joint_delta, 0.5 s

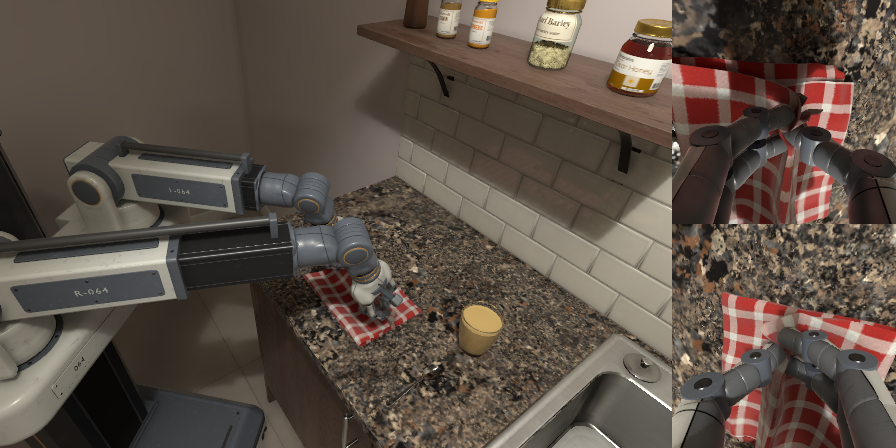R joints -23 90 154 8 -68 148, 651 116 62, 28 26 -92, -55 -75 -38, 0, tips 0 -7 146, 12 3 147, -12 5 146. L joints 1 90 11 -16 -77 -137, 536 241 62, 22 27 -94, 70 62 34, 0, tips 0 8 144, 12 -1 145, -12 -2 146. Torso joints 692. Camera 646 -485 744, -14 78 -61, 98 19 2

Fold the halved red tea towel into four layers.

R505557485470380508501t500534476i500472483m500475485 L484572499547354490500t500471481i500520488m500524486
